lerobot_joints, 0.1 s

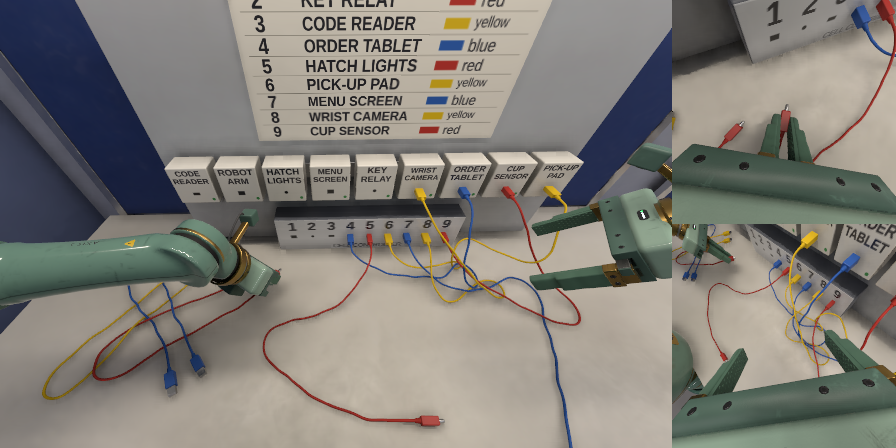R joints -43 79 64 130 132 -79 -5, 392 -323 211, 35 54 -77, 83 -55 0, 108. L joints 86 47 -95 123 72 -73 69, 479 116 55, 40 -28 -87, -59 -81 -1, 11. Torso joints 281. Base. Head -3 44. Camera 171 -5 500, 72 -4 -70, -5 -100 0
{"right_j1.pos": -42.6, "right_j2.pos": 78.9, "right_j3.pos": 63.7, "right_j4.pos": 130.0, "right_j5.pos": 131.7, "right_j6.pos": -78.7, "right_j7.pos": -5.0, "right_grip.pos": 98, "left_j1.pos": 86.0, "left_j2.pos": 46.6, "left_j3.pos": -95.0, "left_j4.pos": 123.2, "left_j5.pos": 71.8, "left_j6.pos": -73.1, "left_j7.pos": 68.8, "left_grip.pos": 10, "t1.pos": 280.9, "forward.pos": 0.0, "left.pos": 0.0, "turn_left.pos": 0.0, "pan.pos": -3.0, "tilt.pos": 44.1}

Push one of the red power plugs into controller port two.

{"right_j1.pos": -42.6, "right_j2.pos": 78.8, "right_j3.pos": 63.8, "right_j4.pos": 129.9, "right_j5.pos": 131.9, "right_j6.pos": -78.9, "right_j7.pos": -5.0, "right_grip.pos": 98, "left_j1.pos": 86.7, "left_j2.pos": 40.1, "left_j3.pos": -95.5, "left_j4.pos": 122.0, "left_j5.pos": 70.5, "left_j6.pos": -81.3, "left_j7.pos": 85.4, "left_grip.pos": 0, "t1.pos": 280.3, "forward.pos": 0.0, "left.pos": 0.2, "turn_left.pos": 0.0, "pan.pos": -3.1, "tilt.pos": 44.0}
